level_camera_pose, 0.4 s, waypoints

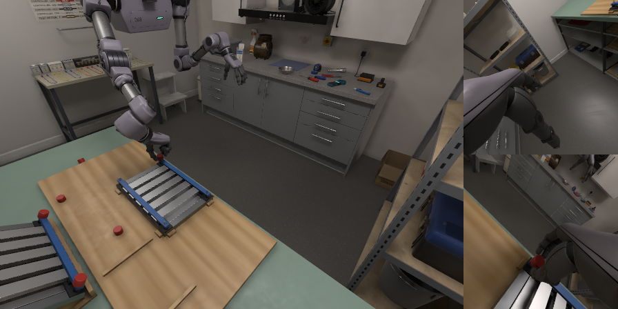R -290 563 746, 0 100 -1, 50 1 87, 29, tips 15 25 124, 22 69 125, 5 68 125, -11 40 66, -27 38 59. L 12 421 1278, 0 100 0, -75 0 66, 96, tips 15 12 123, 26 -105 124, 5 -106 125, -16 -106 122, -40 -102 103. Base. Camera 634, 1 60 80, 100 -2 0
R428641436500600499550501587029t500500500i500500500m500500500r500500500l500500500 L503605569500600500425500566096t500500500i500500500m500500500r500500500l500500500 B500500500

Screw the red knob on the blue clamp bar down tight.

R428641436500600499585500553017t500505500i500493500m500494500r500500499 B501500500
